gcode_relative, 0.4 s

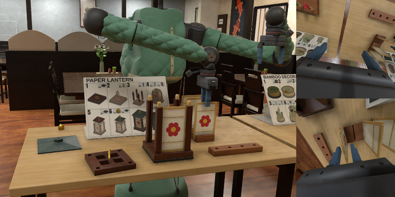R 704 7 180, 0 0 -100, -100 2 0, 30. L 687 346 366, 0 0 -100, 0 -100 0, 110. Base. Camera 1858 -632 473, -93 30 -21, 30 95 3

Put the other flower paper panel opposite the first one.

T1 G91 G1 X-0.1 Y0.6 Z-20.9
T2 G91 G1 X0.5 Y-0.2 Z-0.2
